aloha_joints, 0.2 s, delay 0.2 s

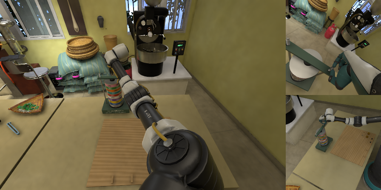R joints 57 43 49 5 -79 29, 514 -690 325, 0 0 -100, 51 -86 0, 3, tips 18 33 107, 18 57 109, 6 45 63, -10 42 56, -22 42 51. Torso joints 453. Base. Head -62 38. Camera 33 -82 748, 37 -69 -63, -88 -47 0
[0.991, 0.745, 0.863, 0.088, -1.385, 0.509, 0.03, 0.018, 0.033, 0.107, 0.018, 0.057, 0.109, 0.006, 0.045, 0.063, -0.010, 0.042, 0.056, -0.022, 0.042, 0.051, 0.453, 0.000, 0.000, 0.000, -1.078, 0.671]

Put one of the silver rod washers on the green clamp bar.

[0.953, 0.742, 0.863, 0.099, -1.355, 0.529, 0.00, 0.018, 0.039, 0.104, 0.020, 0.051, 0.105, 0.006, 0.045, 0.063, -0.010, 0.043, 0.056, -0.021, 0.041, 0.051, 0.453, 0.000, 0.000, 0.000, -1.076, 0.670]
